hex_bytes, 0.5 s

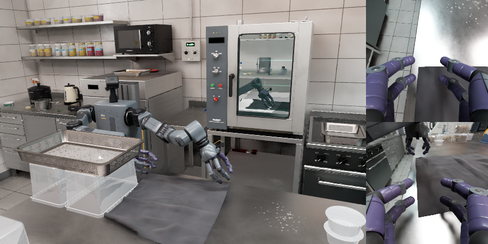R -194 642 1439, 84 30 -44, -47 0 -89, 57, tips 22 -38 176, 22 38 176, -22 38 176, -22 -38 176. L 184 646 1304, 54 82 -19, -34 0 -94, 52, tips 22 36 175, 22 -35 175, -22 -35 175, -22 36 175. Camera 705, -1 27 96, 100 3 0

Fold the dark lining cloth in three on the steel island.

7C280281C7FC8237F19DF8008008008008008008008008008008008007DE7FE8408008008009DE800800800800800800800800800800800800
